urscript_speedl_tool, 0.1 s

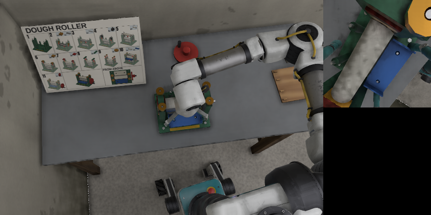R 83 1105 350, 1 99 16, 16 15 -98, 151, tips 0 -91 199, 68 39 199, -68 37 198. Base. Camera 1179, 0 95 31, 100 0 0

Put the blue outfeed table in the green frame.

speedl(in_tool([0.000, 0.000, 0.000, 0.00, 0.00, 0.00]), a=5)
rq_move(57)
set_thumb([0.000, 0.000, 0.000])
set_index([0.000, 0.000, 0.000])
set_middle([0.000, 0.000, 0.000])
set_base([0.000, 0.000, 0.00])
